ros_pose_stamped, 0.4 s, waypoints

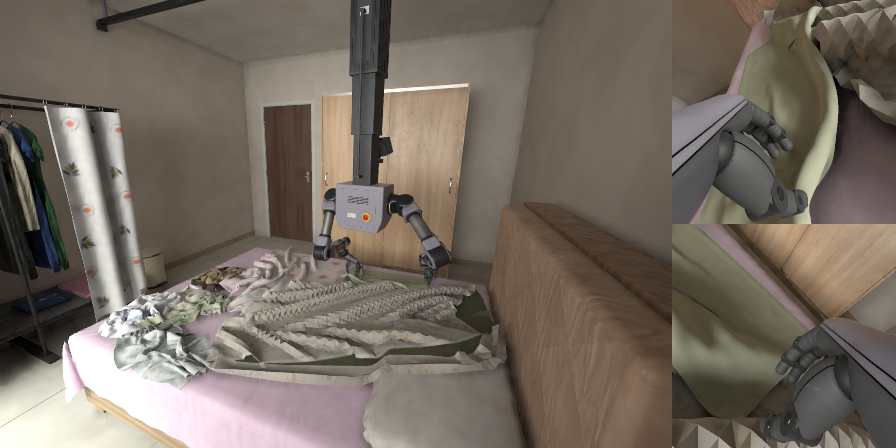R 244 -345 589, 0 0 -100, 92 38 0, 45, tips 15 17 125, 23 77 125, 5 76 125, -13 77 121, -34 77 109. L 214 168 545, 0 0 -100, -52 86 0, 44, tips 15 -17 125, 23 -76 125, 5 -77 125, -13 -77 121, -34 -77 109. Base. Camera -1448 -639 1380, 84 48 -25, 50 -87 1
right_pose: {position: {x: 0.2439, y: -0.3448, z: 0.5889}, orientation: {x: -0.556, y: -0.831, z: 0.002, w: 0.000}}
right_gripper: {position: 0.0446}
right_thumb: {thumb_x: 0.0151, thumb_y: 0.0169, thumb_z: 0.1247}
right_index: {index_x: 0.0232, index_y: 0.0767, index_z: 0.1253}
right_middle: {middle_x: 0.0050, middle_y: 0.0763, middle_z: 0.1252}
right_ring: {ring_x: -0.0134, ring_y: 0.0766, ring_z: 0.1214}
right_little: {little_x: -0.0343, little_y: 0.0770, little_z: 0.1092}
left_pose: {position: {x: 0.2141, y: 0.1675, z: 0.5453}, orientation: {x: -0.268, y: 0.963, z: 0.000, w: 0.002}}
left_gripper: {position: 0.0444}
left_thumb: {thumb_x: 0.0153, thumb_y: -0.0171, thumb_z: 0.1248}
left_index: {index_x: 0.0231, index_y: -0.0760, index_z: 0.1255}
left_middle: {middle_x: 0.0050, middle_y: -0.0769, middle_z: 0.1250}
left_ring: {ring_x: -0.0134, ring_y: -0.0766, ring_z: 0.1214}
left_little: {little_x: -0.0344, little_y: -0.0770, little_z: 0.1091}
base: {forward: 0.0000, left: 0.0000, turn_left: 0.000}

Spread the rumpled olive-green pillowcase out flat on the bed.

right_pose: {position: {x: 0.2885, y: -0.3473, z: 0.6273}, orientation: {x: -0.456, y: -0.890, z: 0.003, w: -0.001}}
right_gripper: {position: 0.0448}
right_thumb: {thumb_x: 0.0151, thumb_y: 0.0166, thumb_z: 0.1242}
right_index: {index_x: 0.0231, index_y: 0.0766, index_z: 0.1253}
right_middle: {middle_x: 0.0050, middle_y: 0.0759, middle_z: 0.1255}
right_ring: {ring_x: -0.0131, ring_y: 0.0765, ring_z: 0.1217}
right_little: {little_x: -0.0344, little_y: 0.0766, little_z: 0.1090}
left_pose: {position: {x: 0.2493, y: 0.1941, z: 0.5934}, orientation: {x: -0.236, y: 0.972, z: 0.000, w: 0.002}}
left_gripper: {position: 0.0442}
left_thumb: {thumb_x: 0.0153, thumb_y: -0.0163, thumb_z: 0.1243}
left_index: {index_x: 0.0234, index_y: -0.0764, index_z: 0.1257}
left_middle: {middle_x: 0.0050, middle_y: -0.0769, middle_z: 0.1249}
left_ring: {ring_x: -0.0131, ring_y: -0.0765, ring_z: 0.1217}
left_little: {little_x: -0.0343, little_y: -0.0769, little_z: 0.1089}
base: {forward: -0.0002, left: 0.0000, turn_left: 0.000}
